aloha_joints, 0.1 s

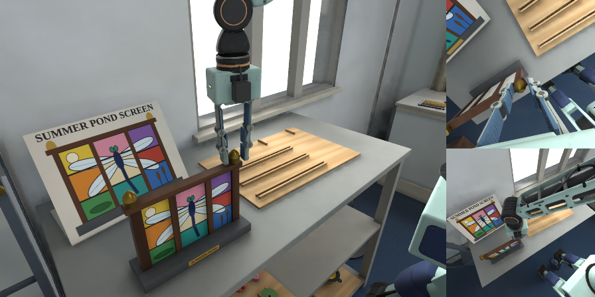R joints 16 30 50 108 -28 55 -106, 449 178 214, 0 0 -100, -45 -89 0, 35. Torso joints 379. Base. Camera 83 585 504, 62 -63 -46, -72 -69 -3
[0.280, 0.531, 0.869, 1.890, -0.496, 0.956, -1.858, 0.25, 0.379, 0.000, 0.000, 0.000]

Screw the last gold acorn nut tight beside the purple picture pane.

[0.320, 0.558, 0.929, 1.892, -0.545, 0.971, -2.098, 0.25, 0.379, 0.000, 0.000, 0.000]
